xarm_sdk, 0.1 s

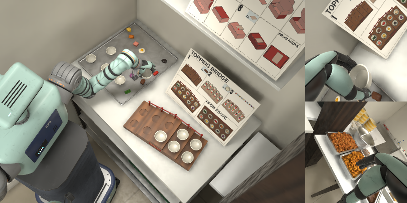R 390 -210 284, 0 0 -100, 100 0 0, 81, tips 13 -10 103, 18 89 104, 3 89 105. L 233 548 149, 0 1 -100, -57 -82 -1, 47, tips 13 -9 104, 18 -68 105, 3 -68 105. Base. Camera 590 -222 1448, -18 44 -88, 90 44 3
right.set_servo_cartesian([389.8, -210.0, 283.7, -179.9, 0.0, 90.0])
right.set_gripper_position(850)
right.move_thumb(12.6, -10.3, 103.3)
right.move_index(17.8, 89.0, 104.3)
right.move_middle(3.4, 89.5, 105.3)
left.set_servo_cartesian([233.5, 547.7, 148.5, -179.7, 0.4, -34.5])
left.set_gripper_position(491)
left.move_thumb(12.6, -8.8, 104.2)
left.move_index(17.6, -67.8, 105.0)
left.move_middle(3.1, -68.1, 105.3)
base.move(0.0, 0.0, 0.0)

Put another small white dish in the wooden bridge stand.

right.set_servo_cartesian([389.5, -209.9, 283.8, -179.9, 0.0, 90.0])
left.set_servo_cartesian([266.3, 520.3, 148.0, -180.2, -0.2, -43.2])
left.set_gripper_position(337)
left.move_thumb(13.7, -19.2, 103.4)
left.move_index(17.2, -59.5, 104.2)
left.move_middle(3.4, -64.9, 104.6)
